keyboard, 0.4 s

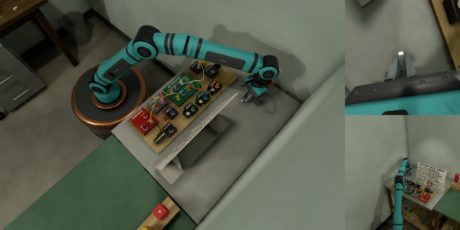R 315 1005 563, -22 97 -12, -50 -1 86, 17. Camera 1019, -6 90 43, 100 7 0

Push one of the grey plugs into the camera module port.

> a13 s18 q13 x17
